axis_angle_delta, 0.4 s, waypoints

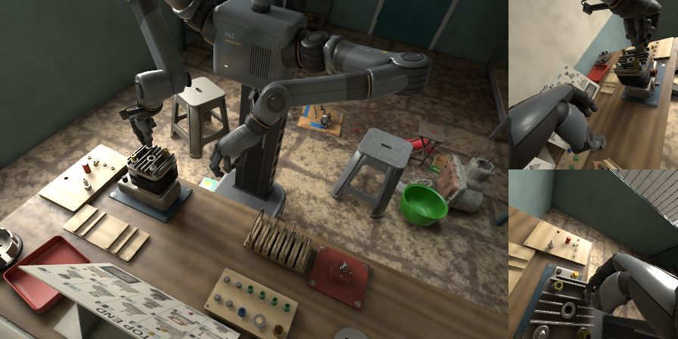R 505 -141 202, 7 19 -98, -33 -92 -21, 4, tips 17 36 123, 24 56 125, 6 58 124, -14 43 56. L 506 144 243, 0 0 -100, -83 57 0, 47, tips 17 -15 124, 26 -78 125, 6 -78 125, -13 -40 66. Base. Camera 1014 399 832, -65 -24 -72, -43 90 9

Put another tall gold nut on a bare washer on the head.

right position: -0.1 -0.3 0.0; rotation: -0.01 0.01 1.00 12.0; gripper: 0.6; thumb: 0.0 -0.1 0.0; index: 0.0 0.1 0.0; middle: 0.0 0.2 0.0; ring: 0.0 0.0 0.0
left position: 0.0 0.1 0.0; rotation: -0.71 -0.70 0.08 0.1; gripper: 4.8; thumb: 0.1 0.1 0.0; index: 0.0 -0.1 0.0; middle: 0.0 0.0 0.0; ring: 0.0 0.0 -0.1
base: 0.0 0.0 0.0
